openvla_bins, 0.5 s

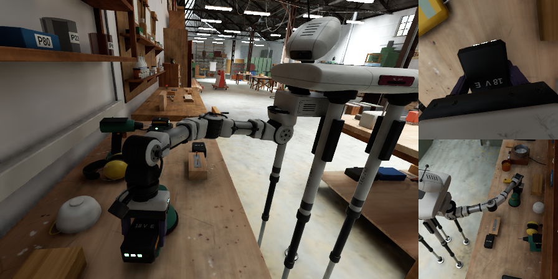R -156 243 464, -5 97 22, -100 -5 -1, 72. Camera 465, 5 -93 -37

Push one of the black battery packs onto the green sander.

128 134 130 128 129 128 216
